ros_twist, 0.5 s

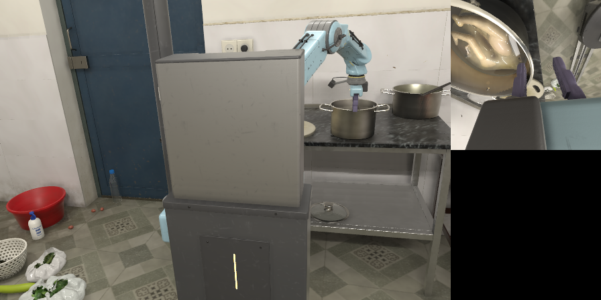R 683 -268 565, -1 0 -100, -100 0 1, 40. Base. Camera -835 -181 961, 89 27 -36, 26 -96 -7

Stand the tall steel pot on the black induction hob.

twist: {linear: {x: -0.006, y: -0.006, z: -0.083}, angular: {x: 0.00, y: 0.00, z: 0.00}}
gripper: {position: 0.040}
cmd_vel: {linear: {x: 0.000, y: 0.000}, angular: {z: 0.000}}
